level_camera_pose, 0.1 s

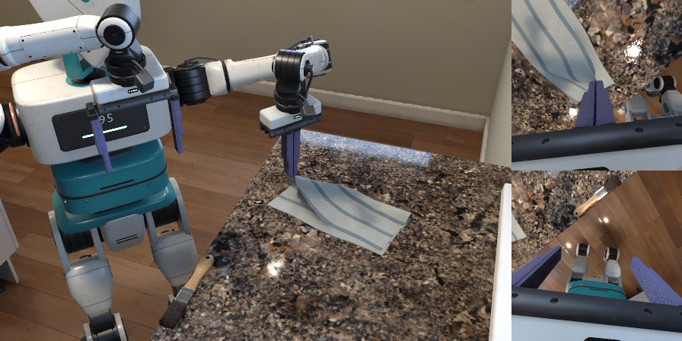R -238 621 882, 0 100 0, -92 0 -39, 128. L 52 779 1033, 0 100 0, -87 0 -50, 1. Camera 1803, -2 60 80, 100 4 0
R441655470500600500408500461128 L513695508500600500413500450001

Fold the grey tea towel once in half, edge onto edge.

L512697508500600500412500453000
